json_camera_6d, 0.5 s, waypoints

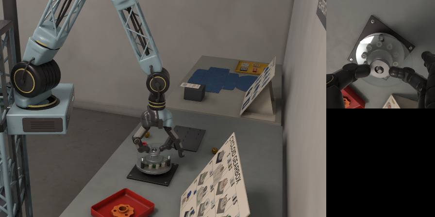R -30 159 1475, -5 93 37, 97 -5 25, 35, tips 0 -32 158, 30 95 176, 0 26 158, -30 94 176. Camera 792, 5 -93 -37
{"arm": {"position": [-0.030, 0.159, 1.475], "rotation": [-0.248, -0.373, 0.894, 0.968, -0.049, 0.248], "gripper": 0.035, "thumb": [0.000, -0.032, 0.158], "index": [0.030, 0.095, 0.176], "middle": [0.000, 0.026, 0.158], "ring": [-0.030, 0.094, 0.176]}}

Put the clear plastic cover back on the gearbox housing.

{"arm": {"position": [-0.031, 0.160, 1.478], "rotation": [-0.271, -0.371, 0.888, 0.961, -0.057, 0.269], "gripper": 0.020, "thumb": [0.000, -0.022, 0.154], "index": [0.030, 0.095, 0.176], "middle": [0.000, 0.013, 0.154], "ring": [-0.030, 0.095, 0.176]}}
